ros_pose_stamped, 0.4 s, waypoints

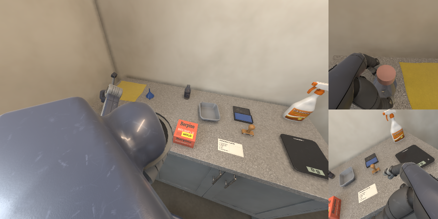R 487 -52 263, -21 82 -53, 98 18 -10, 96, tips 15 -12 123, 24 105 124, 6 106 125, -10 40 66, -22 39 60. L 46 825 110, 34 57 -74, 86 -52 0, 40, tips 15 -18 124, 24 -73 125, 6 -74 125, -10 -41 58, -21 -41 52. Camera 69 76 611, 32 65 -69, 90 -45 0
right_pose: {position: {x: 0.4867, y: -0.0520, z: 0.2632}, orientation: {x: -0.577, y: -0.657, z: -0.274, w: 0.401}}
right_gripper: {position: 0.0960}
right_thumb: {thumb_x: 0.0150, thumb_y: -0.0123, thumb_z: 0.1230}
right_index: {index_x: 0.0237, index_y: 0.1054, index_z: 0.1243}
right_middle: {middle_x: 0.0059, middle_y: 0.1061, middle_z: 0.1253}
right_ring: {ring_x: -0.0102, ring_y: 0.0398, ring_z: 0.0661}
right_little: {little_x: -0.0217, little_y: 0.0386, little_z: 0.0597}
left_pose: {position: {x: 0.0460, y: 0.8246, z: 0.1097}, orientation: {x: -0.813, y: -0.459, z: -0.312, w: 0.177}}
left_gripper: {position: 0.0402}
left_thumb: {thumb_x: 0.0152, thumb_y: -0.0181, thumb_z: 0.1242}
left_index: {index_x: 0.0238, index_y: -0.0725, index_z: 0.1251}
left_middle: {middle_x: 0.0061, middle_y: -0.0741, middle_z: 0.1253}
left_ring: {ring_x: -0.0097, ring_y: -0.0407, ring_z: 0.0577}
left_little: {little_x: -0.0215, little_y: -0.0407, little_z: 0.0523}

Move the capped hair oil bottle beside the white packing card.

right_pose: {position: {x: 0.4866, y: -0.0525, z: 0.2632}, orientation: {x: -0.577, y: -0.657, z: -0.275, w: 0.401}}
right_thumb: {thumb_x: 0.0149, thumb_y: -0.0119, thumb_z: 0.1231}
right_index: {index_x: 0.0238, index_y: 0.1054, index_z: 0.1243}
right_middle: {middle_x: 0.0054, middle_y: 0.1062, middle_z: 0.1253}
right_ring: {ring_x: -0.0102, ring_y: 0.0399, ring_z: 0.0658}
right_little: {little_x: -0.0211, little_y: 0.0387, little_z: 0.0595}
left_pose: {position: {x: 0.0535, y: 0.7284, z: 0.1194}, orientation: {x: -0.824, y: -0.438, z: -0.318, w: 0.167}}
left_gripper: {position: 0.0252}
left_thumb: {thumb_x: 0.0167, thumb_y: -0.0395, thumb_z: 0.1197}
left_index: {index_x: 0.0227, index_y: -0.0628, index_z: 0.1232}
left_middle: {middle_x: 0.0056, middle_y: -0.0625, middle_z: 0.1222}
left_ring: {ring_x: -0.0098, ring_y: -0.0412, ring_z: 0.0571}
left_little: {little_x: -0.0213, little_y: -0.0412, little_z: 0.0518}
